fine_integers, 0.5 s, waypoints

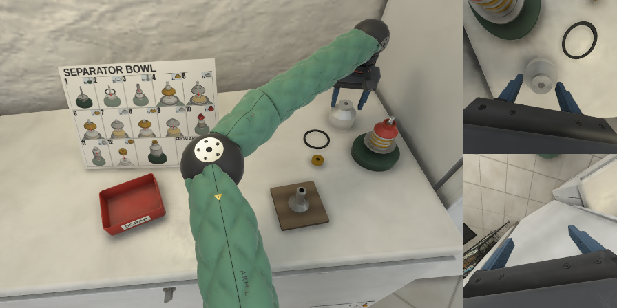R 692 -263 238, 0 0 -100, 0 100 0, 110. L 973 205 75, 0 0 -100, 0 100 0, 66. Camera 285 348 662, 59 21 -78, 24 -97 -8
69219,-26300,23819,-3,-31396,-3,11000,97291,20471,7503,39,-31367,-75,6554

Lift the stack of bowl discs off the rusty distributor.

69247,-26234,23813,20,-31391,-6,11000,96025,19601,12627,183,-31679,-14,6953
